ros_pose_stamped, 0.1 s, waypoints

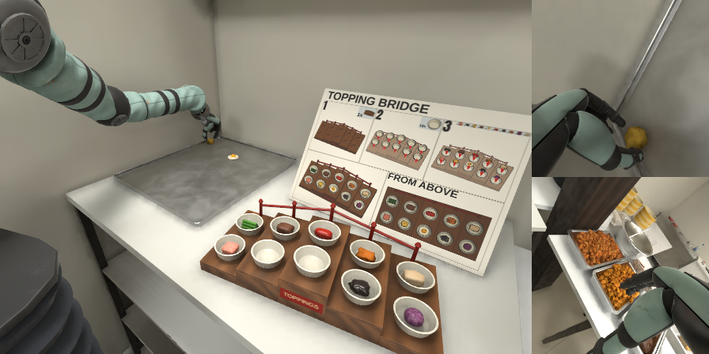R 389 -209 284, 0 0 -100, 100 0 0, 81, tips 13 -10 103, 18 89 104, 3 89 105. L -35 861 32, -28 11 -95, -37 -93 0, 21, tips 13 -16 105, 13 -63 106, 6 -36 63. Base. Camera 448 -19 394, -25 84 -48, 96 29 1
right_pose: {position: {x: 0.3890, y: -0.2090, z: 0.2842}, orientation: {x: -0.707, y: -0.707, z: 0.002, w: 0.001}}
right_gripper: {position: 0.0806}
right_thumb: {thumb_x: 0.0126, thumb_y: -0.0103, thumb_z: 0.1033}
right_index: {index_x: 0.0178, index_y: 0.0890, index_z: 0.1043}
right_middle: {middle_x: 0.0034, middle_y: 0.0895, middle_z: 0.1053}
left_pose: {position: {x: -0.0352, y: 0.8615, z: 0.0319}, orientation: {x: -0.970, y: 0.187, z: 0.152, w: 0.029}}
left_gripper: {position: 0.0205}
left_thumb: {thumb_x: 0.0129, thumb_y: -0.0164, thumb_z: 0.1046}
left_index: {index_x: 0.0129, index_y: -0.0627, index_z: 0.1057}
left_middle: {middle_x: 0.0056, middle_y: -0.0363, middle_z: 0.0627}
base: {forward: 0.0000, left: 0.0000, turn_left: 0.000}

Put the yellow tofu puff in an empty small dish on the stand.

right_pose: {position: {x: 0.3897, y: -0.2096, z: 0.2838}, orientation: {x: -0.707, y: -0.707, z: 0.002, w: 0.001}}
left_pose: {position: {x: -0.0357, y: 0.8607, z: 0.0236}, orientation: {x: -0.970, y: 0.189, z: 0.153, w: 0.029}}
left_gripper: {position: 0.0199}
left_thumb: {thumb_x: 0.0131, thumb_y: -0.0165, thumb_z: 0.1046}
left_middle: {middle_x: 0.0050, middle_y: -0.0363, middle_z: 0.0625}
